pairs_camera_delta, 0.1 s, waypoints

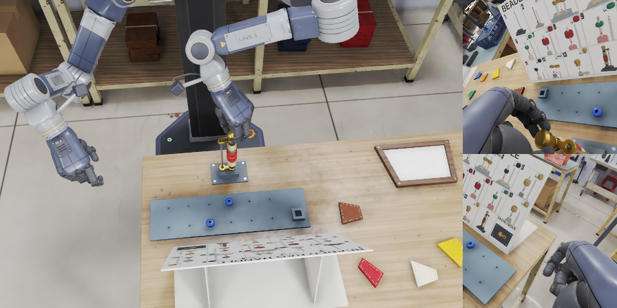R -313 39 1050, 32 42 85, 35 78 -52, 28, tips 16 17 107, 16 76 108, 6 44 74, -10 40 66, -22 39 59. L 1 -52 1120, 0 55 84, -69 -60 40, 17, tips 15 -31 124, 24 -62 125, 6 -63 125, -10 -41 64, -21 -40 58. Base. Camera 1101, 0 -55 -83

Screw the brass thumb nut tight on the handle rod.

R: position x=+1 y=-1 z=+0 rotation rx=+0.0 ry=-0.2 rz=-0.2 grip=+1 thumb thumb_x=+0 thumb_y=+0 thumb_z=+0 index index_x=+0 index_y=+1 index_z=+0 middle middle_x=+0 middle_y=+0 middle_z=+0 ring ring_x=+0 ring_y=+0 ring_z=+0 little little_x=+0 little_y=+0 little_z=+0 | L: position x=+1 y=+0 z=+0 rotation rx=+0.0 ry=+14.7 rz=+22.1 grip=-15 thumb thumb_x=+3 thumb_y=-30 thumb_z=-13 index index_x=-3 index_y=+14 index_z=-5 middle middle_x=+0 middle_y=+13 middle_z=-6 ring ring_x=+0 ring_y=+0 ring_z=-3 little little_x=+1 little_y=+0 little_z=-2 | base forward=+0 left=+0 turn_left=+0.0
